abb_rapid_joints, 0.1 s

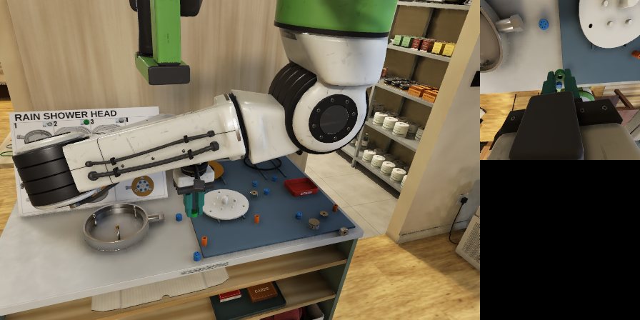R joints -76 75 108 120 -67 -83 -48, 645 75 944, 0 0 -100, 0 -100 0, 20. Torso joints 533. Base. Camera -5 287 1463, 78 -41 -47, -43 -90 7
MoveAbsJ [-76.2,74.7,108.2,120.3,-67.4,-82.7,-47.8], vmax, fine, tool0;
g_MoveTo 19.8;
Set_torso [532.7];
Set_base [0.0,0.0,0.0];

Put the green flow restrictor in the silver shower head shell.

MoveAbsJ [-79.1,76.3,107.0,113.5,-70.2,-80.3,-38.1], vmax, fine, tool0;
g_MoveTo 15.8;
